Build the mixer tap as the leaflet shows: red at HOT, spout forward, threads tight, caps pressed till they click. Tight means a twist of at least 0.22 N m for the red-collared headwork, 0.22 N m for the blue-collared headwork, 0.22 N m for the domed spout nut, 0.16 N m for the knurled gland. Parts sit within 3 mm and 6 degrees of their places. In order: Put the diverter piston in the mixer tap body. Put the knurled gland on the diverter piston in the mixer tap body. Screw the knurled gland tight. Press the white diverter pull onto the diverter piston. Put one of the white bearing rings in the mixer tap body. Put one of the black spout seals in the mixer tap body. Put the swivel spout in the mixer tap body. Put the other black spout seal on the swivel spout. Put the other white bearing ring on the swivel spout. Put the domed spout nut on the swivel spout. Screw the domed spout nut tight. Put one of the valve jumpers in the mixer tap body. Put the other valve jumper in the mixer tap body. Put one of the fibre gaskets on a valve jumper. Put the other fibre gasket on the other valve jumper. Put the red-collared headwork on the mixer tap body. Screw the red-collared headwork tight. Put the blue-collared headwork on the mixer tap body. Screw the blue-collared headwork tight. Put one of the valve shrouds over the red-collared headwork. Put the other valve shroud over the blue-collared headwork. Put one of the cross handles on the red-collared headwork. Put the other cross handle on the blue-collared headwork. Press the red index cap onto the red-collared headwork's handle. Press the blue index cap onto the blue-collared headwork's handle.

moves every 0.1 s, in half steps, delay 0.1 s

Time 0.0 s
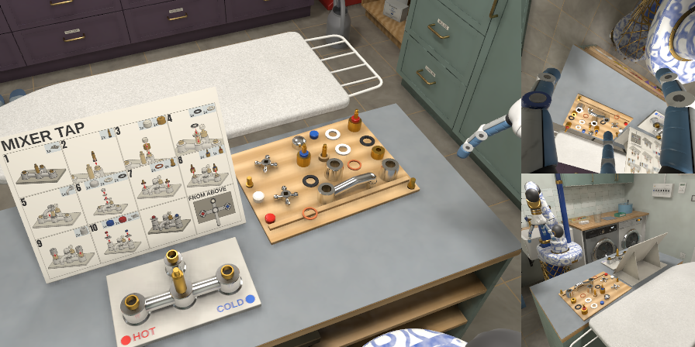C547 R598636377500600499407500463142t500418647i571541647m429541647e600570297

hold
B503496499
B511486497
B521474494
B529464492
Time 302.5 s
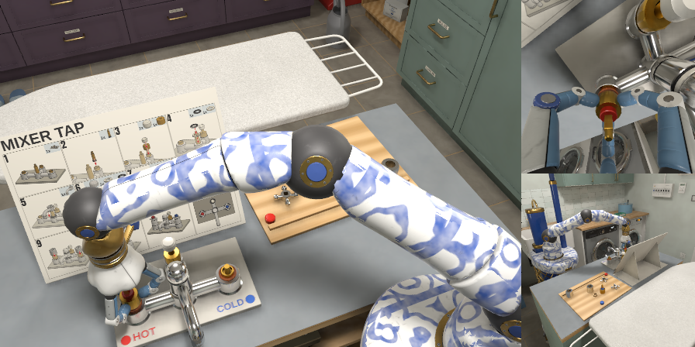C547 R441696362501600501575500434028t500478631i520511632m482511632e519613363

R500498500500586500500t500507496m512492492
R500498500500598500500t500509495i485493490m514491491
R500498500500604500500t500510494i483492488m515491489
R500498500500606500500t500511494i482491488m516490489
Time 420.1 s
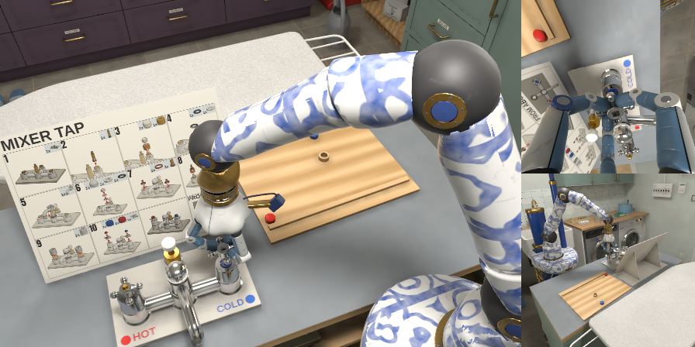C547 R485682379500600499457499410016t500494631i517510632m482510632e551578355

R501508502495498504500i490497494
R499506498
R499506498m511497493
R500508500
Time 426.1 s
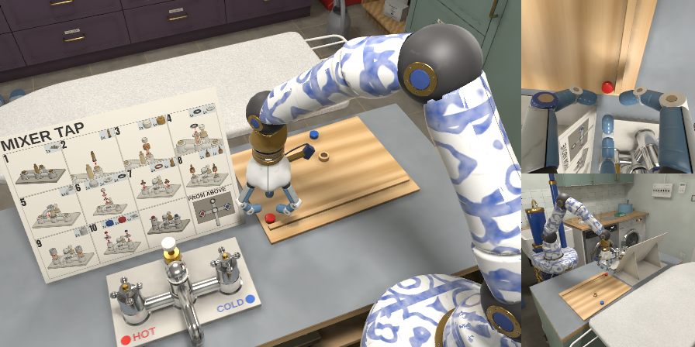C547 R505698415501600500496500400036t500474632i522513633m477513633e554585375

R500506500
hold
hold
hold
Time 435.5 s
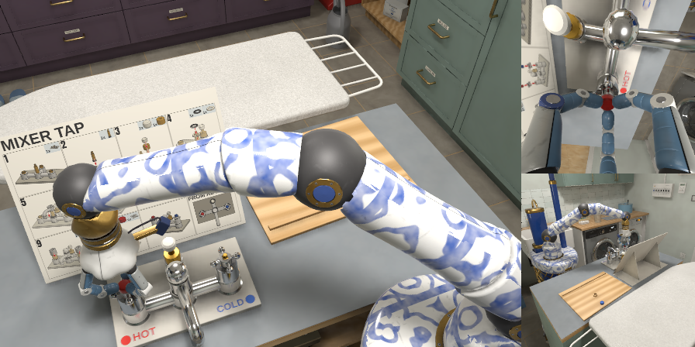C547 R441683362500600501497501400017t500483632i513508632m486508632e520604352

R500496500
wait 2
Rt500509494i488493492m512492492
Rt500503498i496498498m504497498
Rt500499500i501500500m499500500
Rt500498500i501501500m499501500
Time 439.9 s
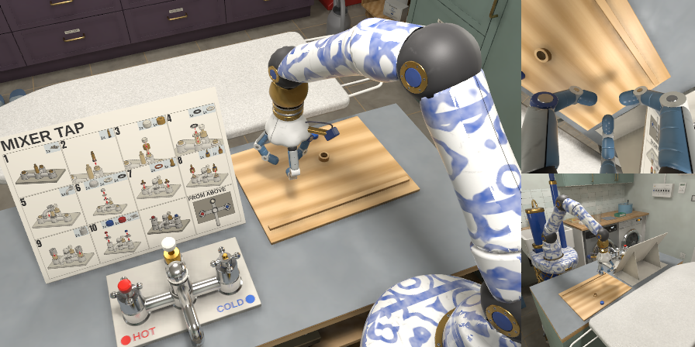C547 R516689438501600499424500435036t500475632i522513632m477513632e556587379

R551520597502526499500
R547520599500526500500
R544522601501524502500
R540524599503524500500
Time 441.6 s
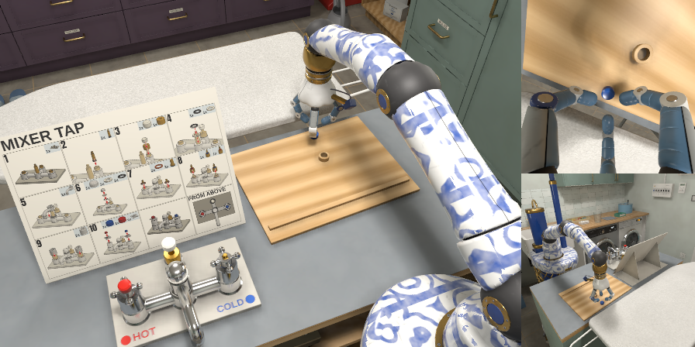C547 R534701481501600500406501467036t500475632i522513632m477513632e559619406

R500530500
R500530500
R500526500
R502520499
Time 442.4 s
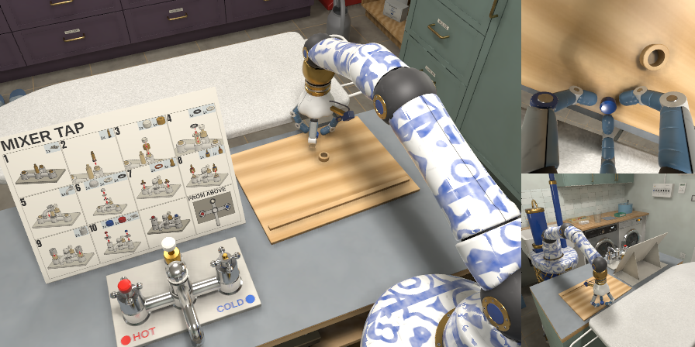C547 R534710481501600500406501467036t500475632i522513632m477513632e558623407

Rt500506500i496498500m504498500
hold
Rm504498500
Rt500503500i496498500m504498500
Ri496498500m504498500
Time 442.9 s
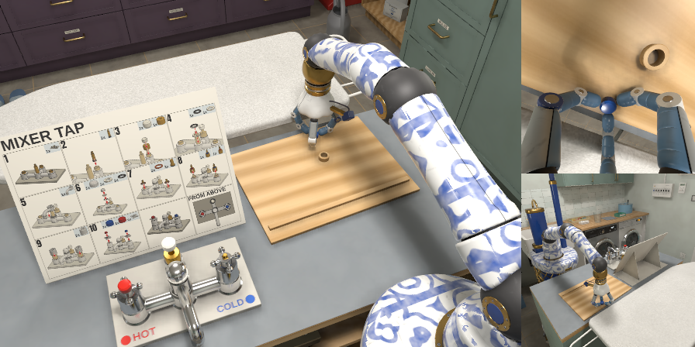C547 R534710481501600500406501467026t500480632i519511632m481511632e558622407

Rt500503500i496498500m504498500
Rt500503500i496498500m504497500
Rt500499500i500499500m500499500
Rt500503497i494496495m506496495
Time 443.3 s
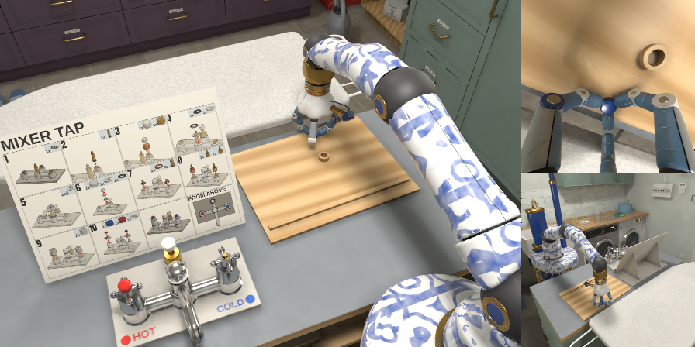C547 R534709481501600500406501467020t500483633i515509633m484509633e558622407

Rt500508494i488493490m513493490
Rt500512492i483491487m517491487
Ri485491489m516492489
R502498499
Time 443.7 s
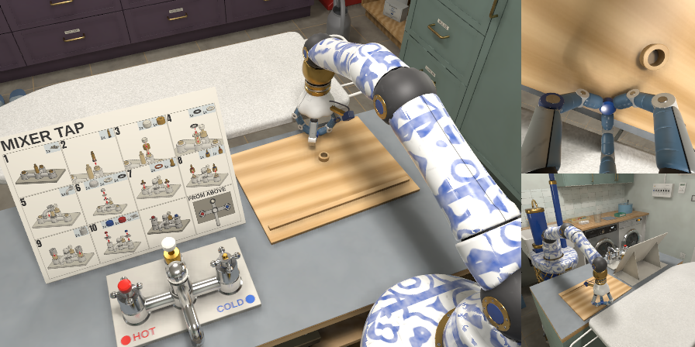C547 R534710481501600500406501467018t500483631i514508631m485508631e558622407

R500496500
R500492500
R500488500
R502484499
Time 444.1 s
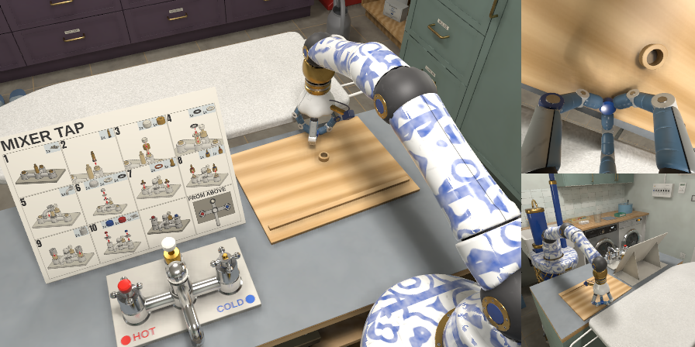C547 R534709481501600500406501467017t500483631i514508631m485508631e558622407

R500478500
R500476500
R500476500
R500480500
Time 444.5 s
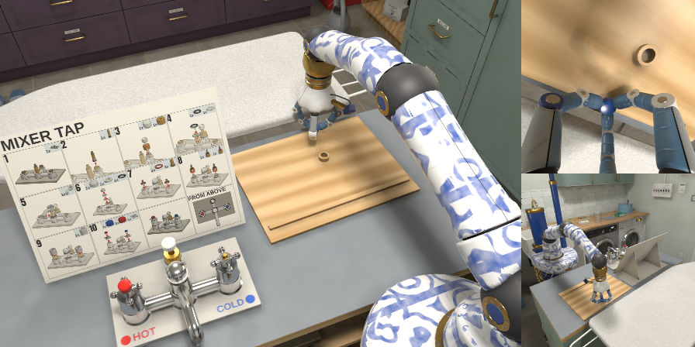C547 R534704481501600500406501467017t500483631i514508631m485508631e559620407

R500486500
hold
R500498500
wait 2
R493496480
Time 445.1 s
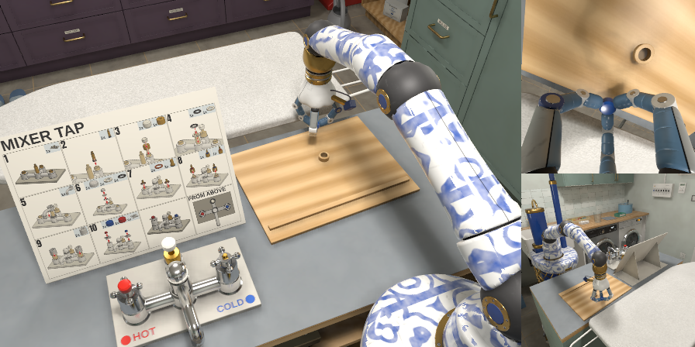C547 R534702481501600500406501467017t500483631i514508631m485508631e559619406

R485490462
R471482440
R465478424
R458476412
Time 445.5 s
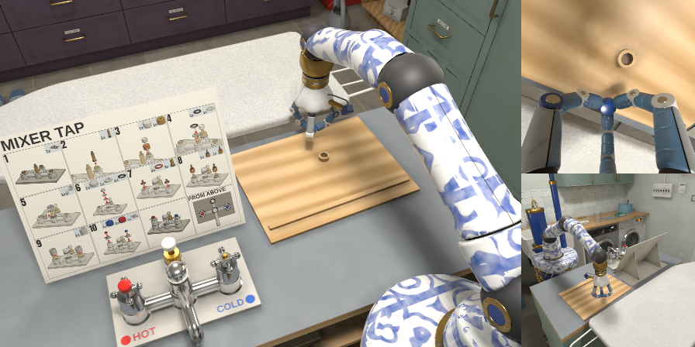C547 R531700474501600500406501467017t500483631i514508631m485508631e557611402

R458474405e477434438
R455476404
R455476404
R455476404
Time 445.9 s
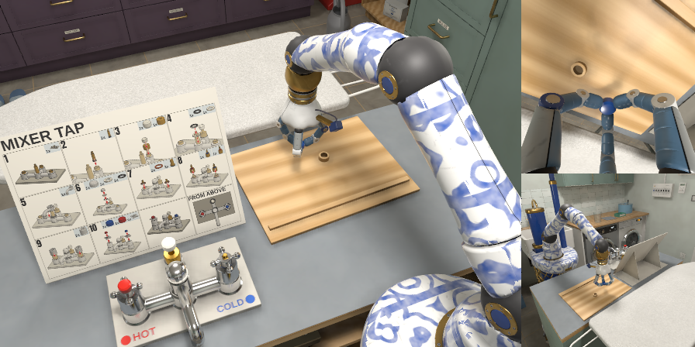C547 R522695455500600501406501467017t500483631i514508631m485508631e553597389

R455474404
R454474403
R454476403
R455476404
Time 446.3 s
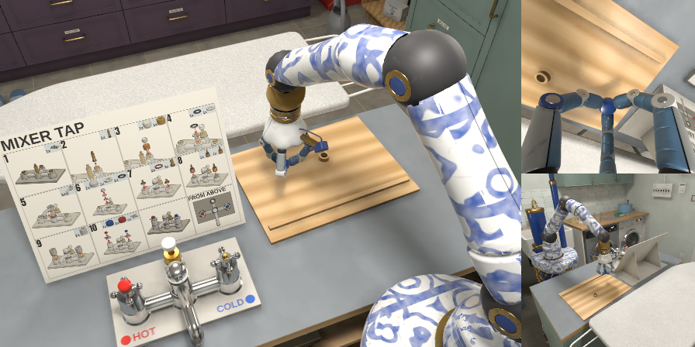C547 R512690435500600501406501467017t500483631i514508631m485508631e551587376

R455478404
R454478403i486490489m516493488
R455478404
R455478404
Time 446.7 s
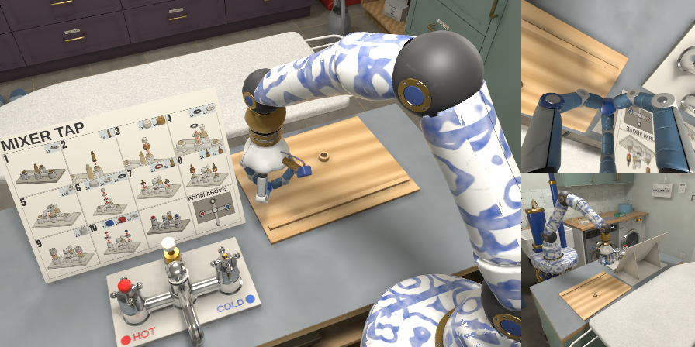C547 R502686414500600501406501467017t500483631i514508631m485508631e551581365

R457480403
R454482403
R455484404
R458488412
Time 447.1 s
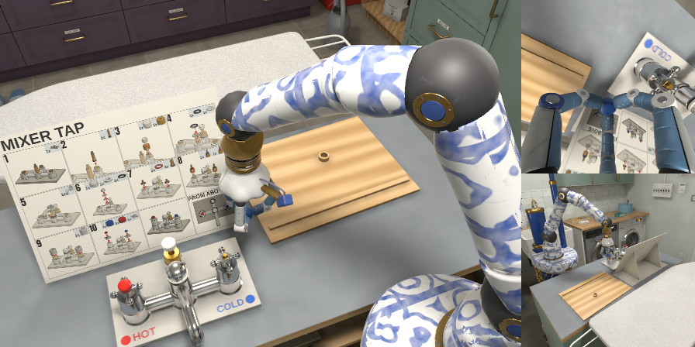C547 R493682394501600501406501467017t500483631i514508631m486508631e550578355

R463494423
R474504444
R484512465
R493510483
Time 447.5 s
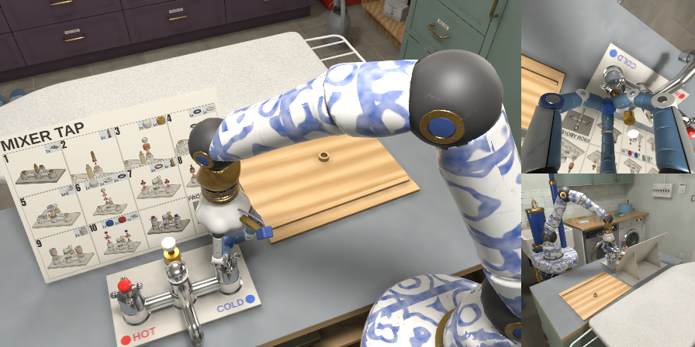C547 R485680378501600501406501467017t500483631i514508631m486508631e549577350

hold
hold
hold
hold
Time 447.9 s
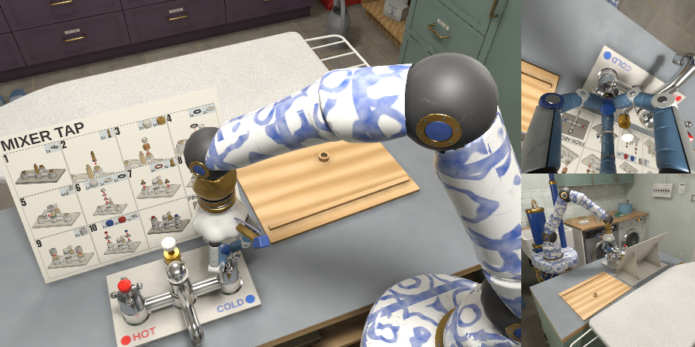C547 R484682376501600500406501467017t500483631i514508631m486508631e548577349

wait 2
R500504500
R500506500
R502508499
R502508499
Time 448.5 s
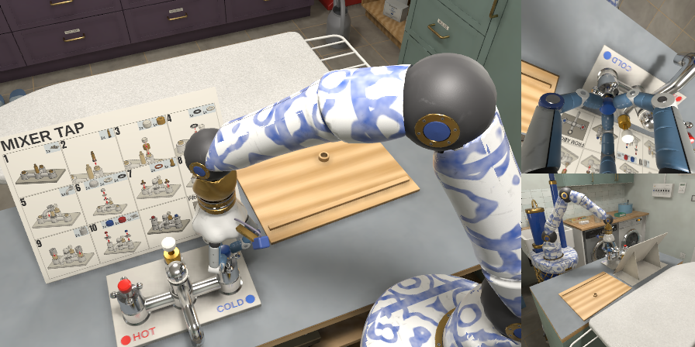C547 R484683376500600500406501467017t500483631i514508631m486508631e547578349

R500506500500492500500
R498504501500488500500
R498504501500504500500
R498502501500520500500e493502490
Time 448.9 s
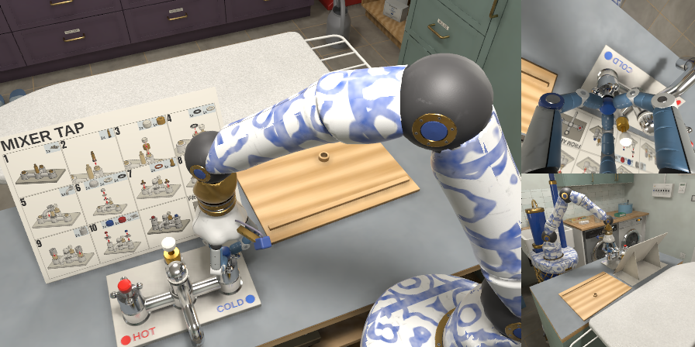C547 R484684376501600500407501463017t500483631i514508631m486508631e547578350

R500500500500506500500
R500500497500486500500
R502500499500496500500
R502500499500516500500
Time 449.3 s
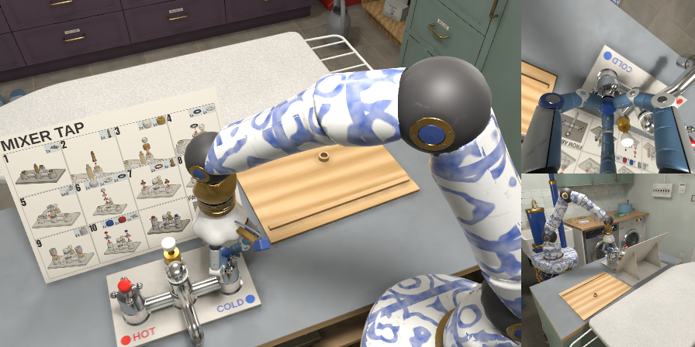C547 R484684376501600500407501464017t500483631i514508631m486508631e546578349

R501500502500504500500
R501500502500484500500
R500500503500494500500
R498500501500516500500
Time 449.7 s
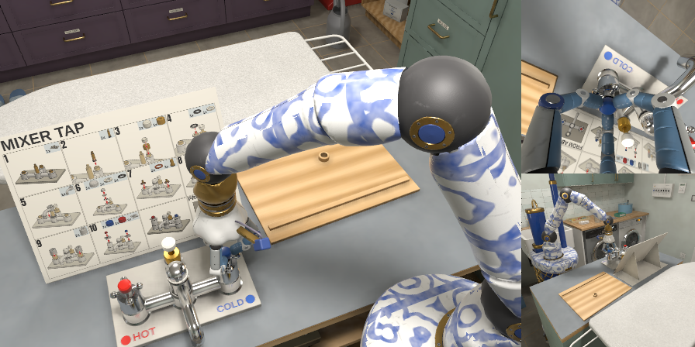C547 R484684376501600500407501464017t500483631i514508631m486508631e546578349

R499502498500512500500
R500504497500496500500
R502504499500492500500
hold
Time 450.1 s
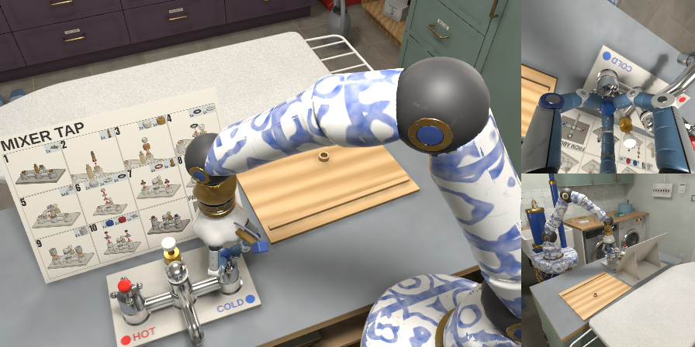C547 R484685376501600500405501468017t500483631i514508631m486508631e546578349

Ri486490489m516494489
R500498500
hold
hold
R500504500
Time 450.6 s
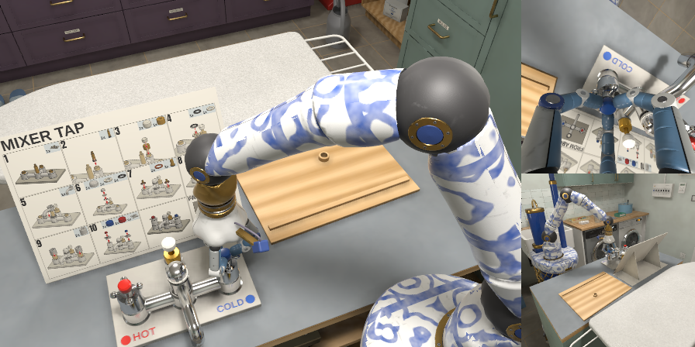C547 R484685376501600500405501467017t500483631i514508631m486508631e546578349

R500508500
R500508500
R500508500
hold
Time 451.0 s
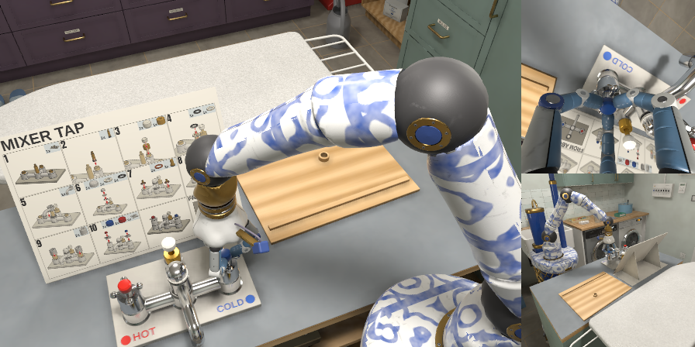C547 R484686376501600500405501467017t500483631i515508631m486508631e546579349

hold
hold
R500502500
R500496500
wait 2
Rt500509494i489492492m512495492
Rt500503499i496497498m504498498
Rt500499500i501500500m499500500
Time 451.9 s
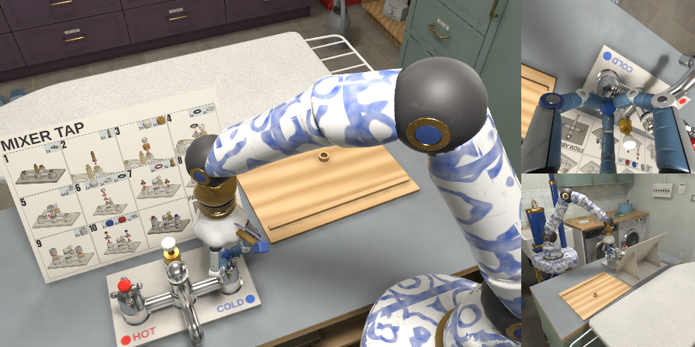C547 R484686376501600500405501467017t500483631i515508631m486508631e546579349

Ri501501500m499501500
Rt500498500i502501500m499501500
Rt500498499m498501499
Rt500496499i503501499m497502499
Rt500497500i502501500
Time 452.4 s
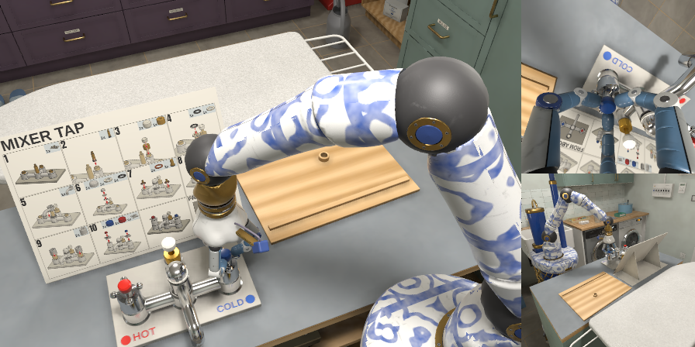C547 R484685376501600500405501467023t500480631i517509632m483509631e546579349

Ri502502500m498501501
Rt500499501m498501501
R500498500i501501501m499501501
R500492500i501501501
R500484500
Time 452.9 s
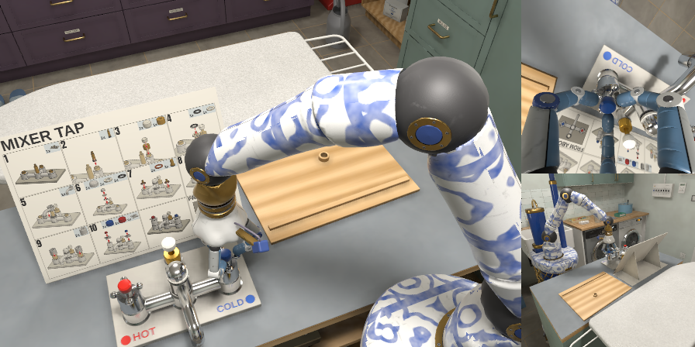C547 R484685376501600500405501467029t500477632i519511632m481511632e546579349

R502478499
R502478499
R500486500
hold
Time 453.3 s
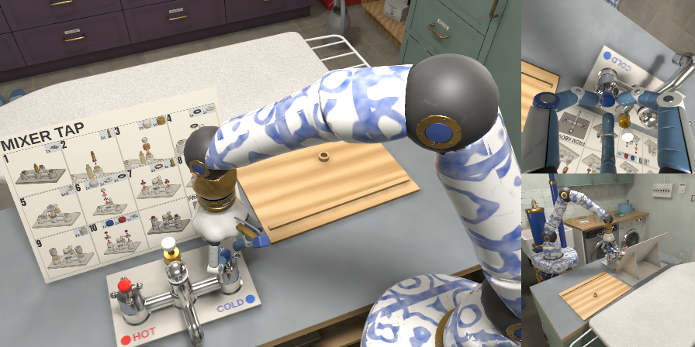C547 R484681376501600500405501467030t500477632i520511633m481511632e548577349

hold
hold
R508480497t500497500i503502500m497502500
R517458493t500492501i508504500m492504501
R527436490t500489504i512507505m488507506
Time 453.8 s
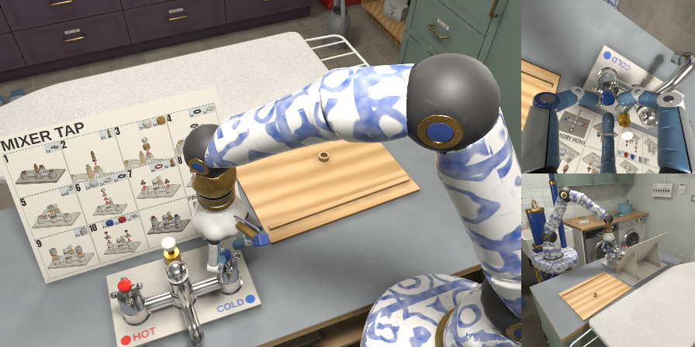C547 R484679376501600500405501467031t500476632i520512633m480512632e549577348

R532424489t500487510i514508512m485508512
R533420488t500484513i511507511m488507511
R531424488t500485509i512507508m487507508
R525438490
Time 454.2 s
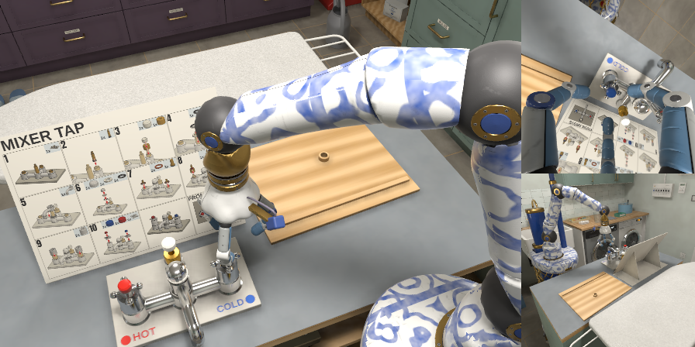C547 R490665374500600500405500468066t500460642i536521643m464521643e559571344

R518454494
R510474497
Rt500499500
Rt500499500
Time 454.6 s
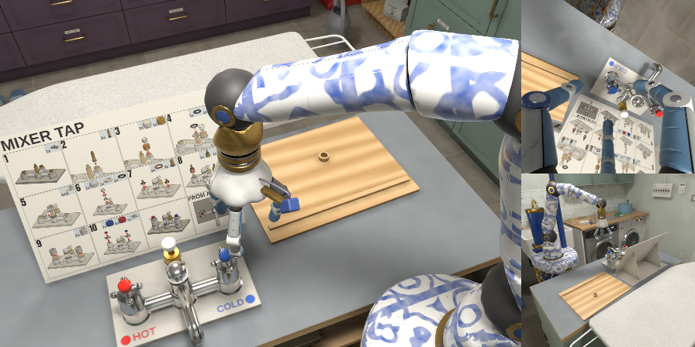C547 R494655372500600500405500468084t500451646i543525646m456525647e566569342

hold
hold
hold
hold
